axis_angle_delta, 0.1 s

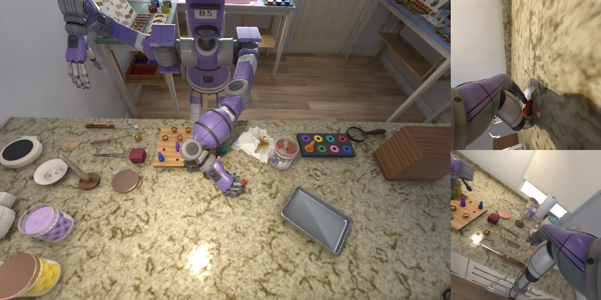R 297 -437 207, 0 0 -100, 99 -12 0, 96, tips 15 -12 123, 21 106 124, 4 106 125, -13 107 122. L 675 110 14, -21 77 -60, -97 -26 0, 19, tips 15 -23 124, 15 -71 125, 7 -43 74, -10 -40 66. Base. Camera 1003 16 694, -57 6 -82, 5 100 4

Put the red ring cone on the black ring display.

right position: 0.0 0.0 0.0; thumb: 0.0 0.0 0.0
left position: 0.1 0.0 -0.1; rotation: 0.01 0.05 1.00 0.5; gripper: 1.3; thumb: 0.0 -0.5 0.0; index: 0.0 0.4 0.0; middle: 0.0 0.0 -0.1; ring: 0.0 0.0 0.0
base: 0.0 0.0 0.0
